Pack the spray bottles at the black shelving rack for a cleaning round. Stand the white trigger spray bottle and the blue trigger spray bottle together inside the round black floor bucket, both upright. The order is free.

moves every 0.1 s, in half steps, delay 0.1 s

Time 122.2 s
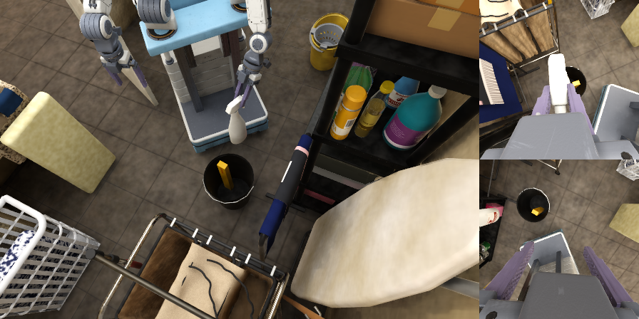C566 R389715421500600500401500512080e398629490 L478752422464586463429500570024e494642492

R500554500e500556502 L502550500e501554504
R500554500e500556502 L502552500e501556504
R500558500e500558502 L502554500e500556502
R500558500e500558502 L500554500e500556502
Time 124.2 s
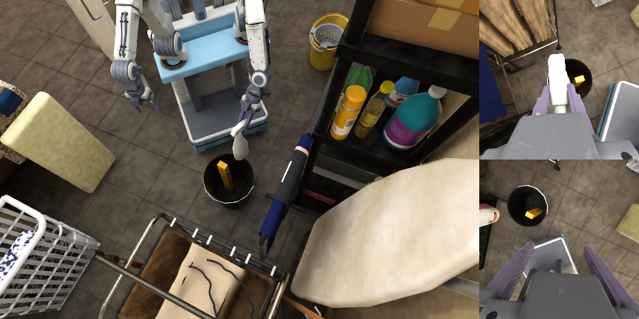C566 R389761421500600500401500512080e398675490 L478798422464586463429500570024e494687492

R500558500e500558500 L502554500e502556502
R500556500e500558500 L500552500e500556502
R500556500e500558500 L500552500e500556502
R500556500e500558500 L500554500e500556502
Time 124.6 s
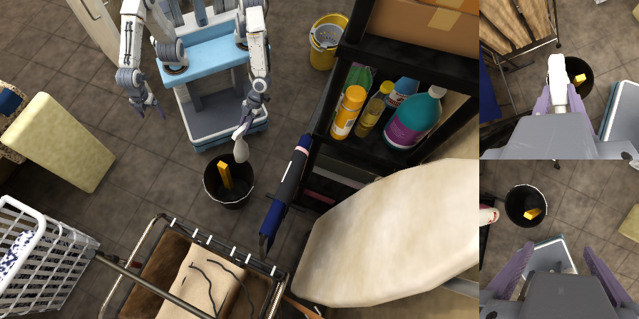C566 R389770421500600500401500512080e398684490 L478807422464586463429500570024e494696492

R500558500e500558500 L500554500e500556502
R500556500e500558502 L500552500e500556502
R500556500e500558502 L500552502e499556504
R500554500e500558502 L500550502e499554506
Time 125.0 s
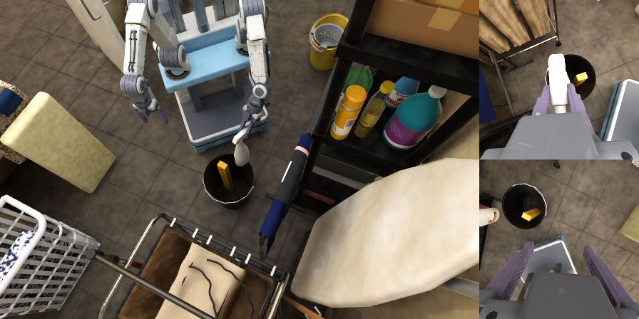C566 R389779421500600500401500512080e398693490 L478816422464586463429500570024e494705492

R500550500e501558504 L500546500e499552508
R500542500e501554504 L500538500e498548510
R500534500e501542504 L500530500e499538508
R500524500e502530502 L500520500e499528504
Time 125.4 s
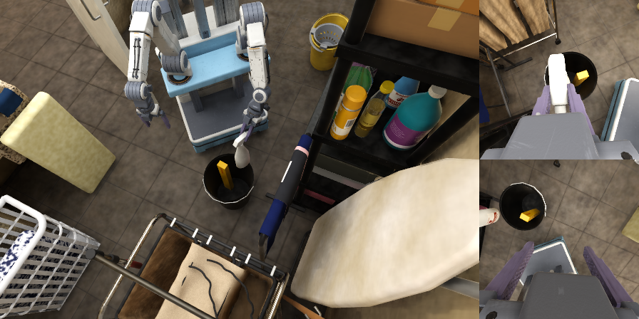C566 R389786421500600500401500512080e398700490 L478823422464586463429500570024e494712492

R500516500
hold
hold
hold
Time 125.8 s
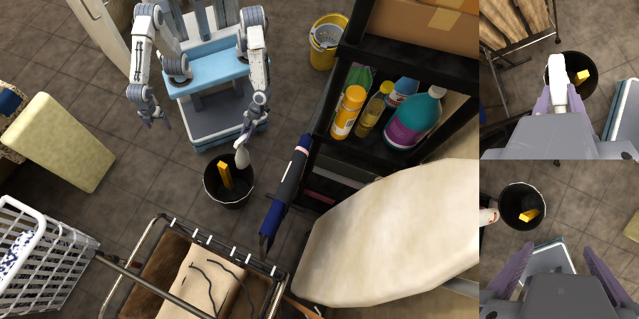C566 R389789421500600500401500512080e398703490 L478826422464586463429500570024e494715493

hold
L500498500
hold
L500500498
L494512491
L485530481
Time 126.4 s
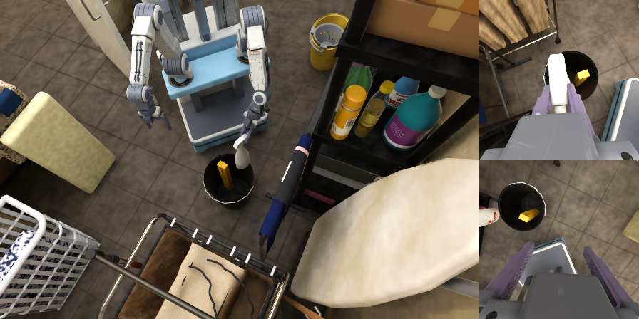C566 R389789421500600500401500512080e398703490 L478826422464586463429500570024e494716492

L471554468
L459576456
L451596446
L446608441
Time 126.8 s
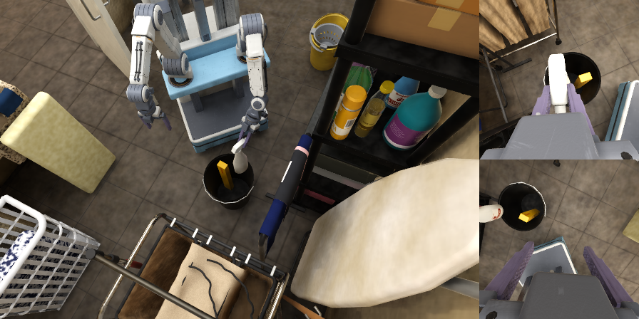C566 R389789421500600500401500512080e398703490 L474835417464585462428501570024e492723483

L444616441
L445620443
L454624451
L462630461
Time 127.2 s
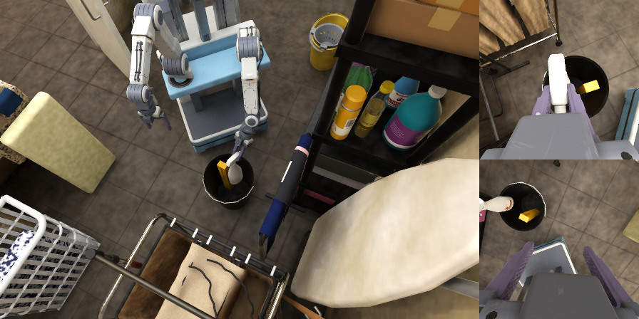C566 R389789421500600500401500512080e398703490 L466851408464585462429501570024e488735472

L474634473
L484640485502498500500
L493644495
L498646502
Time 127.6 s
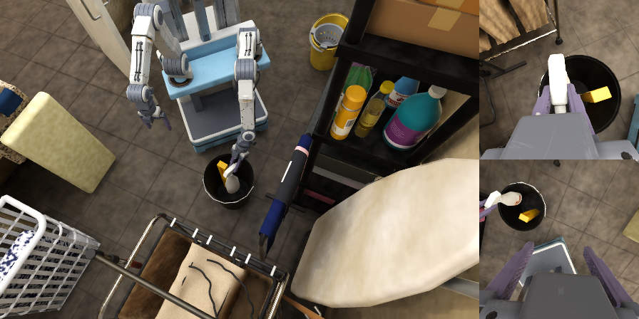C566 R389789421500600500401500512080e398703490 L461872403464585462428501570024e485753461

L500646502
L501646504
L500644502
L499640504500500502500
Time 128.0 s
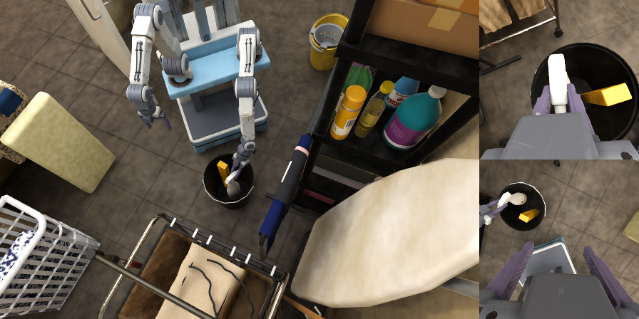C566 R389789421500600500401500512080e398703490 L461899402465586463428500569024e484780455

L500634502
L502626502
L502616502
L502606502
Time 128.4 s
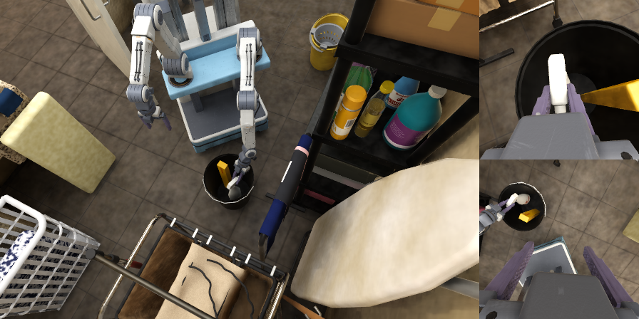C566 R389789421500600500401500512080e398703490 L461920402464586463428500569024e484801457

L500594500
L500584500
L500568500
L502556500
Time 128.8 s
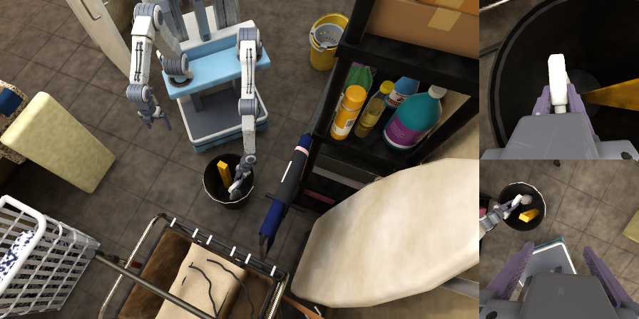C566 R389789421500600500401500512080e398703490 L461936403464586463428500569024e484819463

L502540498
L502528498
hold
hold
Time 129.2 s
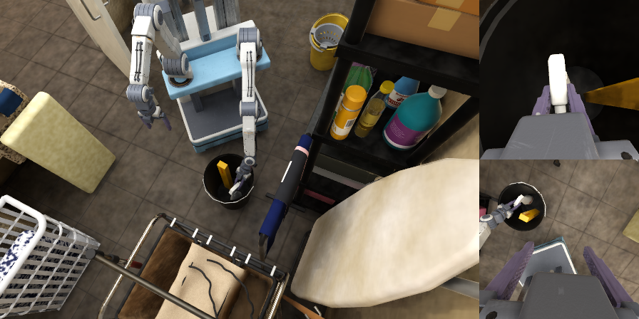C566 R389789421500600500401500512080e398703490 L461943403464586463428500569024e485827467

hold
L500500498
hold
hold
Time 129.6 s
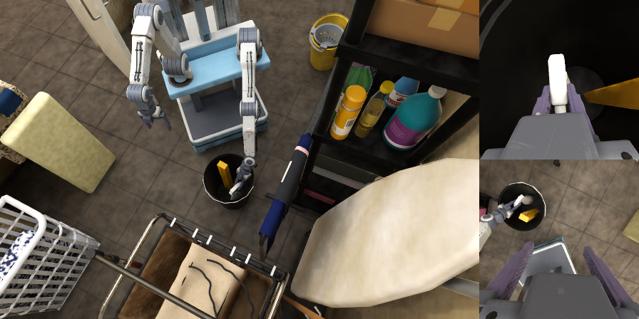C566 R389789421500600500401500512080e398703490 L461943403464586463428500569024e485828467

hold
L498504498500500500516
L500502500
L500494502
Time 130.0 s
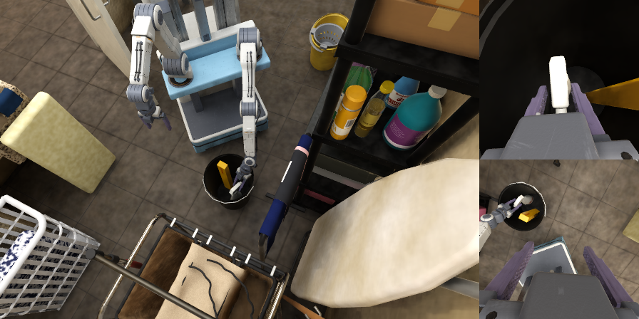C566 R389789421500600500401500512080e398703490 L461943402464586463428500569040e485828468

L501478506
L501456504
L502436502
L502412502
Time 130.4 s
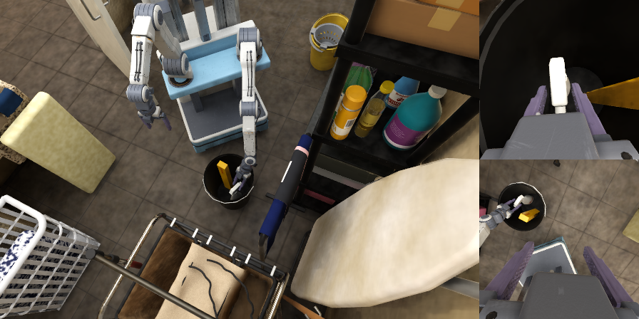C566 R389789421500600500401500512080e398703490 L461938403464585463428500569040e485820463

L500394502
L500376502
L500364502
L501356504
